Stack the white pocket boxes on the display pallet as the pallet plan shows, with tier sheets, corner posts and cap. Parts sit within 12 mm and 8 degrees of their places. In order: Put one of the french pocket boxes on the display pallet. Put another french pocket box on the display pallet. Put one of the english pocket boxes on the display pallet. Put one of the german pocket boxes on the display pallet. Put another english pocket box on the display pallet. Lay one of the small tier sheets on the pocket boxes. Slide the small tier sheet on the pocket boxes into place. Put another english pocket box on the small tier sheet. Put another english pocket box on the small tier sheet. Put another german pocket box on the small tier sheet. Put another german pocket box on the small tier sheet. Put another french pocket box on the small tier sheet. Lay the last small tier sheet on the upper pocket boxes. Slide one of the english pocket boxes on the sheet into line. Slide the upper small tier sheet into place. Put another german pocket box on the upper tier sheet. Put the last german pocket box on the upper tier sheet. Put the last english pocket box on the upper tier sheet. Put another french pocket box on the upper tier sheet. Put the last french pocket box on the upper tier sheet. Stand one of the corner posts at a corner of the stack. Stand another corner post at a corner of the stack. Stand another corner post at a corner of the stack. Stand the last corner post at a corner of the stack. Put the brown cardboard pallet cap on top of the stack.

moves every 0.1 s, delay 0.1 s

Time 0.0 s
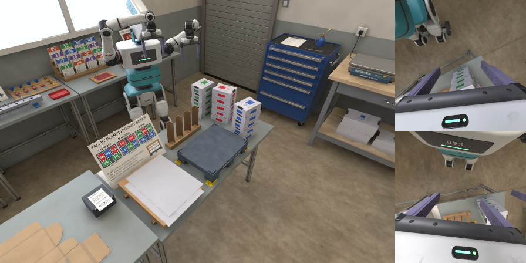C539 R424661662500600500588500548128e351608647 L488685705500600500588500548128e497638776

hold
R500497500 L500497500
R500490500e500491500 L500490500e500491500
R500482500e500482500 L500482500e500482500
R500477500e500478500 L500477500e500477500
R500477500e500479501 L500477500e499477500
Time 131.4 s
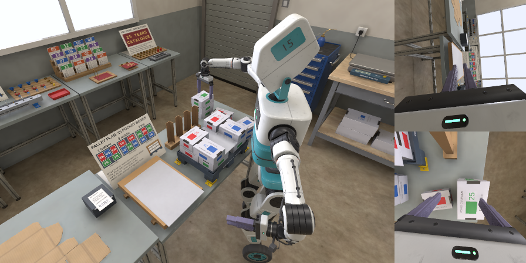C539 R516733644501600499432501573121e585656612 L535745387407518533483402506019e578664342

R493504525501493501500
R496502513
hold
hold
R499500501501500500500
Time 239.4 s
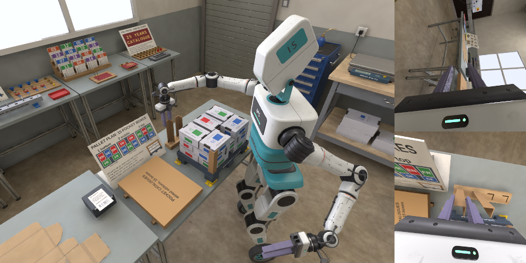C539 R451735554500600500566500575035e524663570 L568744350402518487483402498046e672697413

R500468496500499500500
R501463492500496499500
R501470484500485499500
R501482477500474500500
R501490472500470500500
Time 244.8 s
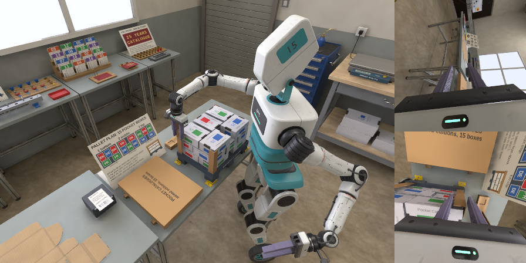C539 R473727511500600500425500566045e523658567 L568744350402518487483402498046e672697413

R500475500
R500471500
R499471503500502500500
R499475508500505500500
R499483513500509500500
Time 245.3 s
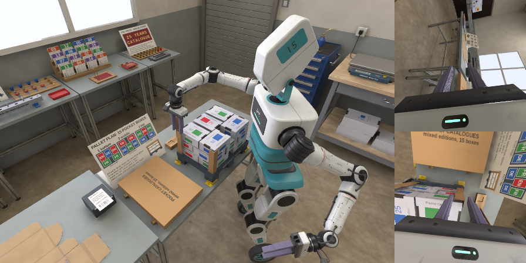C539 R473714511500600500426500567045e524652567 L568744350402518487483402498046e672697413

R498494518500514500500
R497500521500517499504
R497503522501517499500
R497504522501517500500
R497503523500517500500
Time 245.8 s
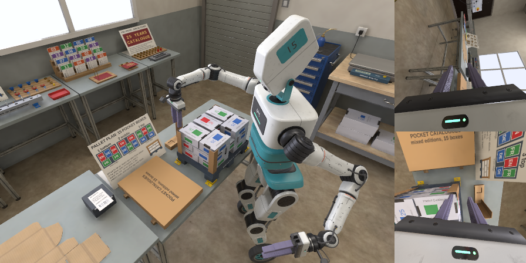C539 R472710521500600500445500584045e526651572 L568744350402518487483402498046e672697413

R497503523500517500500
R497503523500517500500e507498511
R497503522500517500500
R497503522500517500500
R497504523500517500503
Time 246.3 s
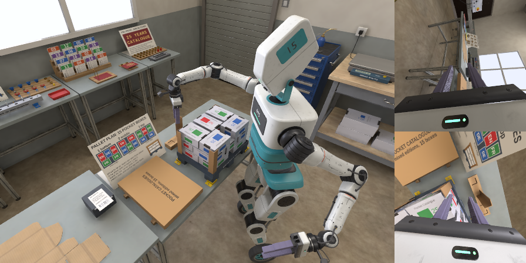C539 R470712533500600500475500597049e530651578 L568744350402518487483402498046e672697413

R497505523501517500500
R497506522501517500505
R497508522500517500500
R497509523500517500500
R497509523500517500500
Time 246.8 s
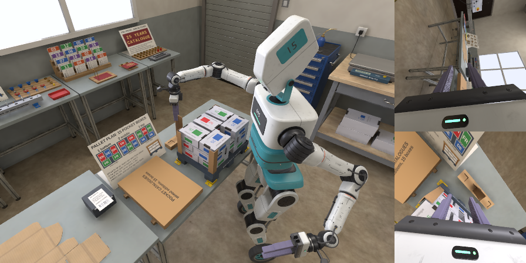C539 R468715546500600500508500600054e533653583 L568744350402518487483402498046e672697413

R497508522500517501500
R497508522500517501500
R498509523501517500503
R497509523501517500500
R497508522500517500500
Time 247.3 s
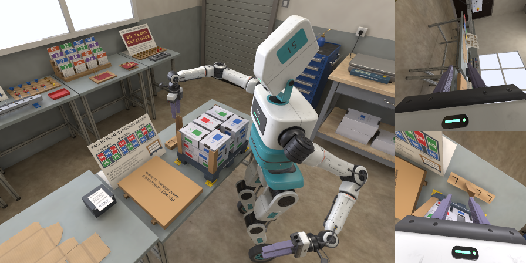C539 R467719557500600500537500593054e536655587 L568744350402518487483402498046e672697413

R498508521500516500500
R498507518500514500500
R498505513500511500500
R499503508500506500500
hold
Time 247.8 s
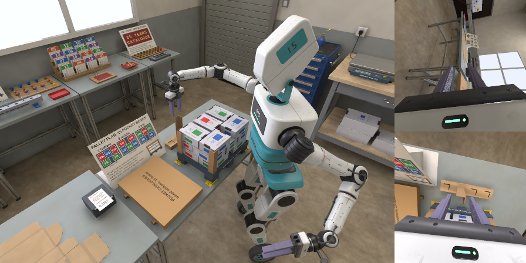C539 R466724569500600500564500577057e538657589 L568744350402518487483402498046e672697413

R500500501
hold
hold
R499509500500501500500
R498519499500501500497
R499525499
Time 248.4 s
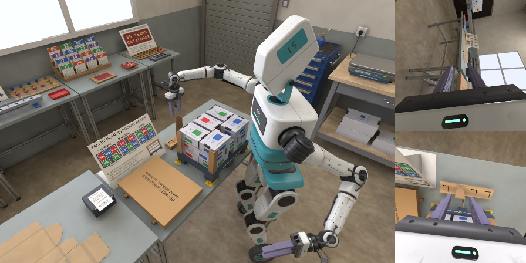C539 R465727570500600500566500575057e538657589 L568744350402518487483402498046e672697413

R500526500
R500524500
R500519500500500501497
R500511500
hold
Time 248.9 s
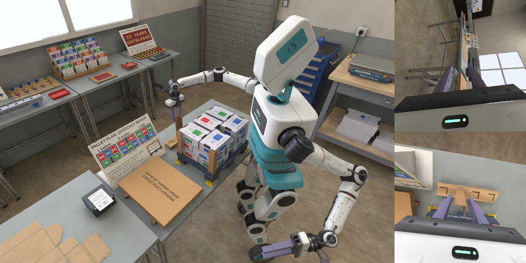C539 R465739570500600500566500575051e537663589 L568744350402518487483402498046e672697413

hold
R500499500500500500497
hold
R500500500500500500497
hold
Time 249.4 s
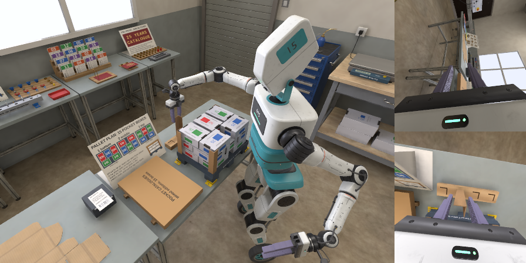C539 R465739570500600500566500575045e538663589 L568744350402518487483402498046e672697413

R500500500500500500497
hold
R500500500500500500497
hold
R500500500500500500497
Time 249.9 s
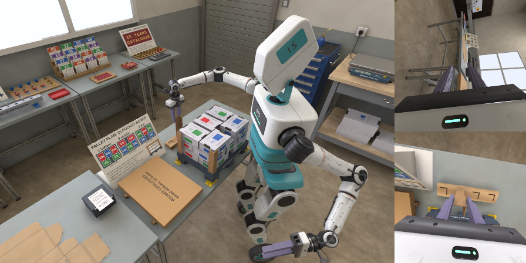C539 R465739570500600500566500575039e538663589 L568744350402518487483402498046e672697413

hold
R500500500500500500497
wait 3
R500492499
R500484499
R499479500e499489499
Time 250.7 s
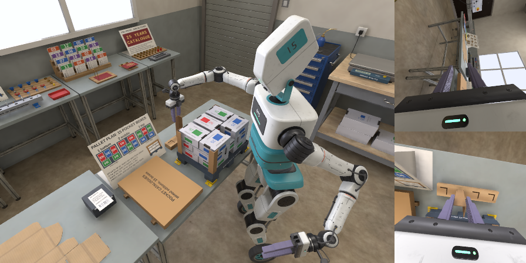C539 R465739570500600500566500575035e538662589 L568744350402518487483402498046e672697413

R499477500500500500500
R500474500
R501471500
R500469500
R500470500
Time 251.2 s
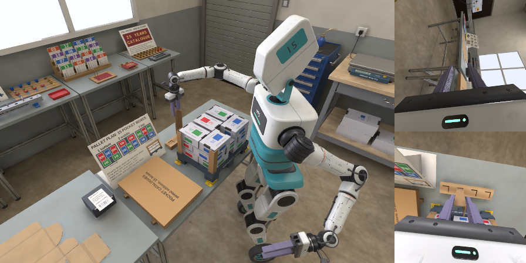C539 R465725570500600500566500575035e538657589 L568744350402518487483402498046e672697413

R500477500
R500484500
R500492500
hold
hold
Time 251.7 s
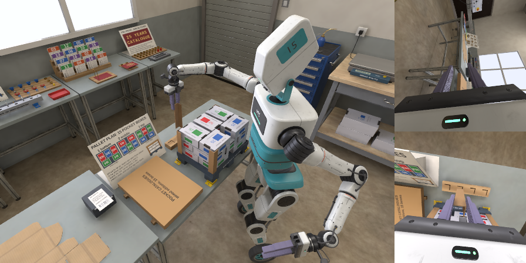C539 R465714570500600500566500575035e538653589 L568744350402518487483402498046e672697413

R500500500
hold
B500500498
B499500490
B498500480
B496500469
R501500501 L499500501 B495500460
